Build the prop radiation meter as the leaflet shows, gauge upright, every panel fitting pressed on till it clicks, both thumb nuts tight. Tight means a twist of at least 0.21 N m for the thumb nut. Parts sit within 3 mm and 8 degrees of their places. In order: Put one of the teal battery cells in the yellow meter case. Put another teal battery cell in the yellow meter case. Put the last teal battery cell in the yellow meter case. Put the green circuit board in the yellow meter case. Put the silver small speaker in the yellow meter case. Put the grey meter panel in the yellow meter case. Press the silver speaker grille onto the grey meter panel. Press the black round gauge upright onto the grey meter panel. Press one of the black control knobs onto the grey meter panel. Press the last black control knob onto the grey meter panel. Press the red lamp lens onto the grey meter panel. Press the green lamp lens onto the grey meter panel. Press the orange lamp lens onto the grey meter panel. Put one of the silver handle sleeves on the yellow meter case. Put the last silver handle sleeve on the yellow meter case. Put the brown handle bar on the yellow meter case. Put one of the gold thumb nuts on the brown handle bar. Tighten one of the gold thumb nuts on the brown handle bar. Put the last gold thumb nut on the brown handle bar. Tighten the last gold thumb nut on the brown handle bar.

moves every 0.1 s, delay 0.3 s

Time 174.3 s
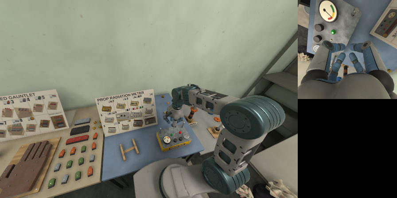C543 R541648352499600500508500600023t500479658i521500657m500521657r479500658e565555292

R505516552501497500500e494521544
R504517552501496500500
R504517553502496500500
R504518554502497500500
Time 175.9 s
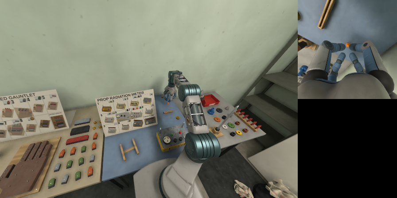C543 R549664427500600500492500600024t500479658i521500657m500522657r479500657e555588356

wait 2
R500510500t500497500i504500500m500503500r497500500
R500516500
R500522501i503500500r497500500
R499525502t500499500
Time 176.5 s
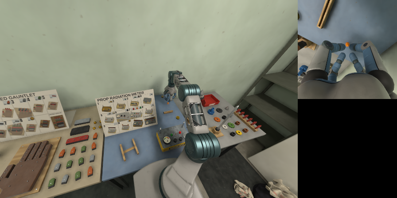C543 R549664427500600500492500600024t500479658i521500657m500522657r479500657e555588356

R499524502
R500521500
R501517499
R501514499
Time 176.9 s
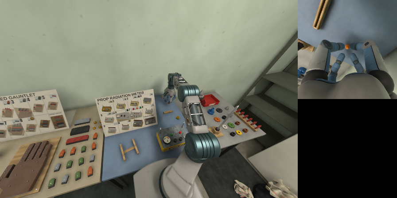C543 R549671427500600500492500600029t500476658i525500657m500524657r476500657e555591357

R500510500
hold
hold
Rt500505500i495500500m500496500r505500500
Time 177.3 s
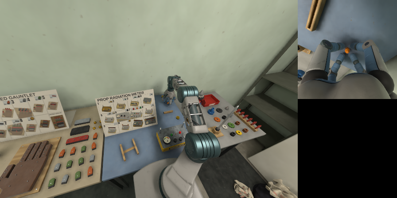C543 R549676427500600500492500600030t500476657i525500657m500524657r475500657e555593358

hold
Rt500505500i495500500m500496500r505500500
Rt500505500i495500500m500496500r505500500
Rt500505500i495500500m500496500r505500500
Rt500505500i495500500m500496500r505500500
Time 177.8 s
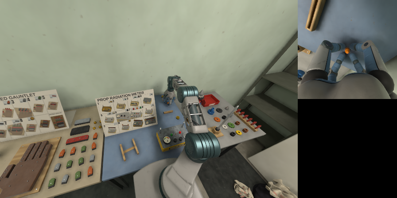C543 R549676427500600500492500600024t500479657i522500658m500522657r478500657e555593358

Rt500505500i495500500m500496500r505500500
R500507500t500501500i499500500m500495500r501500500
Rt500503498i495500497m500496498r504500497
Rt500505496i491500495m500492495r509500495
